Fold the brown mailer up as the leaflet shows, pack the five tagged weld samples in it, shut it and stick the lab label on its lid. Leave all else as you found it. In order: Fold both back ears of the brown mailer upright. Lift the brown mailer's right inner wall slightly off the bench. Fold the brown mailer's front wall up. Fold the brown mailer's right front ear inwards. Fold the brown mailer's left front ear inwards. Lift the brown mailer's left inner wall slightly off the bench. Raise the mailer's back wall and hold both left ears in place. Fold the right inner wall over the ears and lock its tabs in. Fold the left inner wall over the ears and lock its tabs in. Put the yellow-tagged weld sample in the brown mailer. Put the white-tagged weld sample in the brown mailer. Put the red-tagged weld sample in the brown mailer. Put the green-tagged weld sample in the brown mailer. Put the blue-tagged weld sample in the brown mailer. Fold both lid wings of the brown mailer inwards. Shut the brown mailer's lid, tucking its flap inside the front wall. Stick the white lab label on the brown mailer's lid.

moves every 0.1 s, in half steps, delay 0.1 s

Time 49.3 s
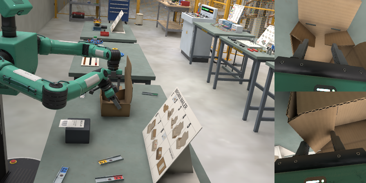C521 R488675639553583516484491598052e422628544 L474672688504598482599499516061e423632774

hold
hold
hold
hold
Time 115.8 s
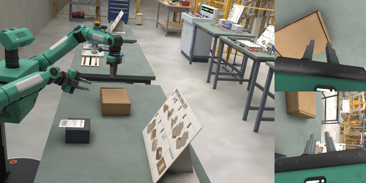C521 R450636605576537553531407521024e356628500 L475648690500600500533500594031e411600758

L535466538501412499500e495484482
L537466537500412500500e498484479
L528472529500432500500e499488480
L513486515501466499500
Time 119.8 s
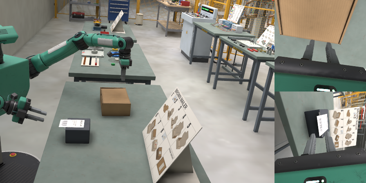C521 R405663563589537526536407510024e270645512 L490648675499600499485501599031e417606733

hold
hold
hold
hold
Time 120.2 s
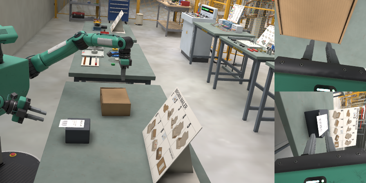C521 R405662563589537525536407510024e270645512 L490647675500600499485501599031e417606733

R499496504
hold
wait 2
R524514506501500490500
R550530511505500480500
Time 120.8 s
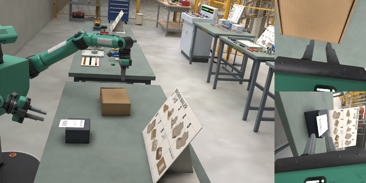C521 R405662564589537525536407510024e271644512 L490647675500600499485501599031e417606733

R563540515506498479500
R561534516506498481500
R557524518504498484500
R550512516e564540496
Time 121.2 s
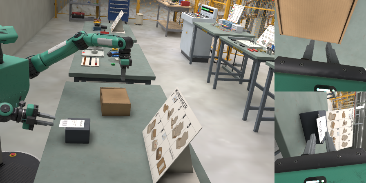C521 R417669566593524527523403506024e282648511 L490647675500600500485500599031e417606733

R537502513500500497476
hold
hold
hold
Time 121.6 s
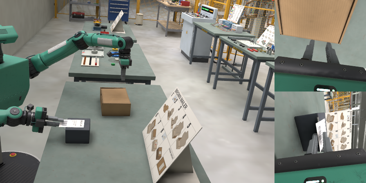C521 R425671568594521528520402506003e291653510 L490647675500600499485501599031e417606733

R494496500
R494482500
R490462499
R484446496
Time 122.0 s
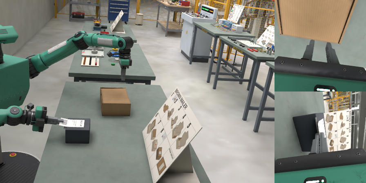C521 R425669568594520528520402505000e291652510 L490648675500600499484501599031e417606733

R483428501
R483410509
R500418538
R528450575499500501500e570462510
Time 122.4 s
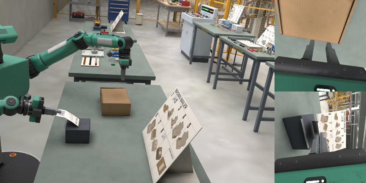C521 R422655568594520528520402506000e287644511 L490647675500600499485501599031e417606733

R555482603e612472514
R567496611499498501500e630482522
R567502611e631490529
R562502609501498501500e627492539
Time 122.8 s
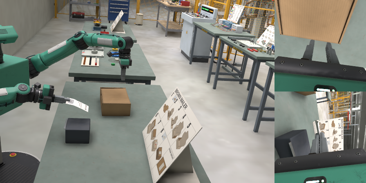C521 R431649586593522528521402507000e306637514 L490647675500600499484501599031e417606733

R561502611e625494548
R561502611499498501500
R561504611
R561504611e615500571
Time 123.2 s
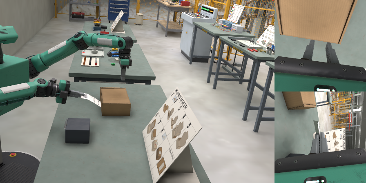C521 R445650609593523529522403507000e331635524 L490647675500600499485501599031e417606733

R561506611500498500500e606500577
R562502609499498501500e599496584
R562502609e591496590
R562500609e586498596
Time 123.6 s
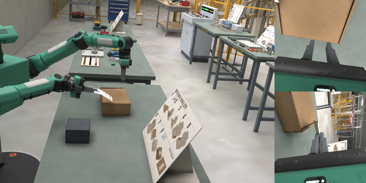C521 R458651632592524530523403508000e354634540 L490647675500600499485501599031e417606733

R561504608500498500500e577502599
R562504607500498503500e570506601
R547504582e553504584
R523500540
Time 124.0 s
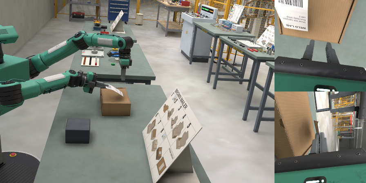C521 R471652655591526531525403508000e370634560 L490647675500600499485501599031e417606733

hold
hold
hold
hold
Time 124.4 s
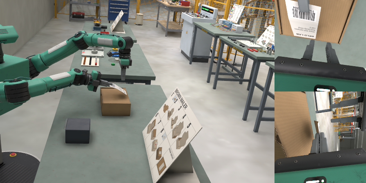C521 R475653660591526531525403508000e373634566 L490647675500600499485501599031e417606733

hold
R496498496
hold
hold
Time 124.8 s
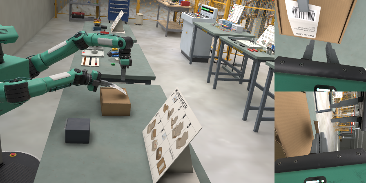C521 R475653660591526531525403508000e373634566 L490647675500600499484501599031e417606733

hold
R491520498
R484542496 L497500494
R483552495 L502520472
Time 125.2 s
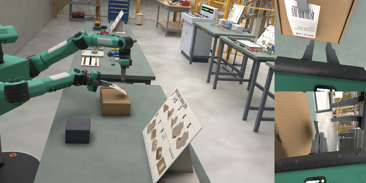C521 R474654660591526531525403508000e373635565 L490647675500600499485501599031e417606733

R484544496 L505544447
R489532498 L508558439503500500500
R491520498 L508560447e524544457
L503564467
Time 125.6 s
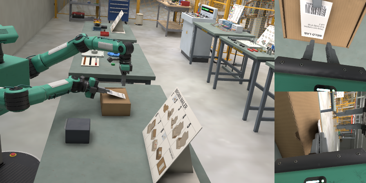C521 R471664659591526531525403508000e374642563 L491655667500600500484500599031e420610726

R496500502 L501568487
L499554499
R497498500500498500514 L499534501
R497498497501498499509 L497514500
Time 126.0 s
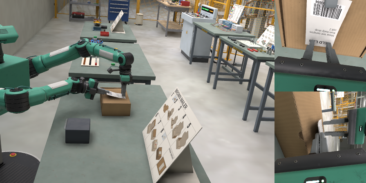C521 R471665660591526531525403508000e374643563 L492669663500600501484499599031e423616726

hold
L496504499500500500500
R494498497
R473496491e491490489
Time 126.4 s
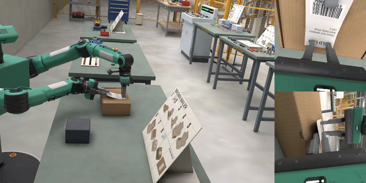C521 R471665659591525532524403508008e373644562 L492670663501600500484500599031e423617727

R448490482497500503532e479480473 L496502499
R432480467494500516500e465446465 L496490499
R433472454490498529500e450412462 L490476496
R458470434487494532500e440406461 L469476493
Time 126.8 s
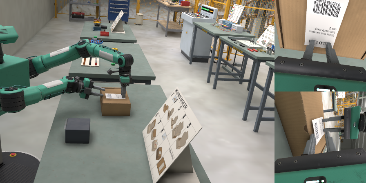C521 R462663656590530532528405510035e369639557 L492670663500600500484500599031e423617726

R484470417488490527500e438422461 L450490489
R504472408490490526500 L460512493
R509472408490490526500 L483520498
R509470408488488525500 L494504500
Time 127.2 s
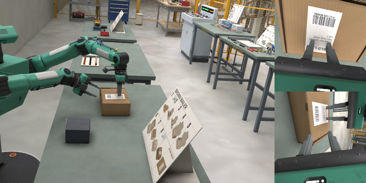C521 R457658640580550533546413520040e357622549 L485668661501600500484500599031e422614730

R506468408490488523500 L490478499e497490492
R504466408490488523500 L467476494e489480503
R504472416491488522500 L447494492
R502484448494492516500 L460514496
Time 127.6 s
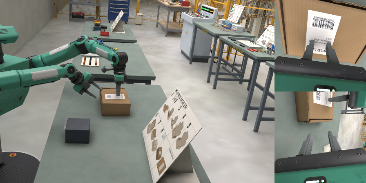C521 R460651621568565534558424530040e350619543 L483667660500600500484500599031e421612731

L483522501
L494502500
L490478499
L467476494
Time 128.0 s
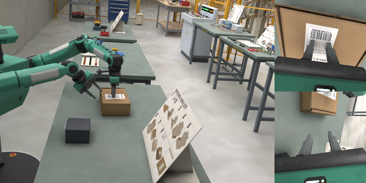C521 R461650614562571535562429534040e350621542 L478669660500600500484500599031e420611734

L449494493
L459514495e496494510
L482526499e501504501
L496520502
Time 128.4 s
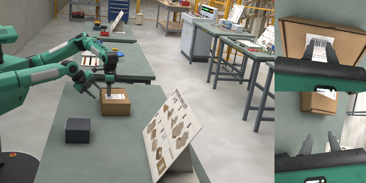C521 R460650614562571534562429534040e350621542 L470668659501600500484500599031e418609737

L499500501
R497496500 L497458503
L493420510
L490410540e480470522
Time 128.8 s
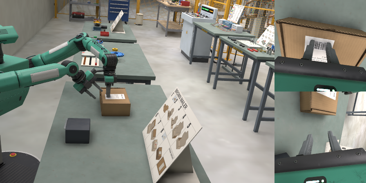C521 R461650614562571534562429534040e350621543 L470668659500600500484500599031e418609737

L490428573e478476550
L489448594e477486569
L488460601e476496576
L486462601e475500577
